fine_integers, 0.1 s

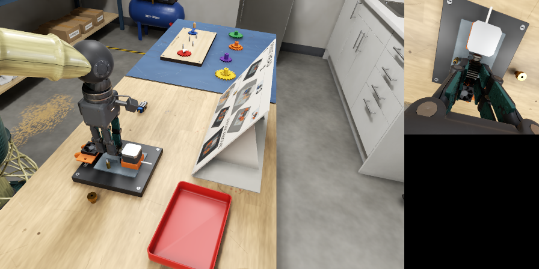R 628 124 80, 1 0 -100, 22 -98 0, 21. Camera 1025 -255 573, -26 71 -65, 91 41 8
62805,12376,7968,-31209,-3451,-109,2076

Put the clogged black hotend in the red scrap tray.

62823,12359,8450,-31211,-3452,-125,1165
